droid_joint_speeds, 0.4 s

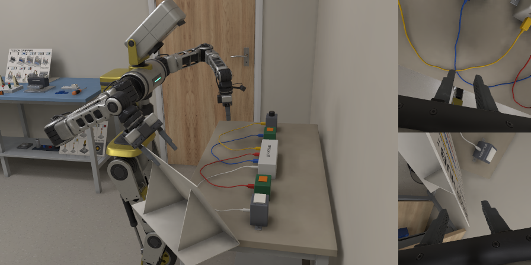R joints 115 122 -88 114 -89 75 44, 312 -555 302, 66 -4 -75, 61 61 50, 60. L joints 102 56 -110 121 -94 77 -104, 387 218 152, 7 2 -100, 20 -98 0, 34. Torso joints 456. Base. Camera 666 -1581 806, -22 90 -37, 98 22 -4

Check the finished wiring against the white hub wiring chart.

[-0.03, -0.04, -0.42, -0.02, -0.19, -0.41, 0.07, 0.46, 0.01, 0.00, 0.00, 0.00, 0.01, 0.01, 0.00, 0.69, -0.003, 0.000, 0.000, 0.000]
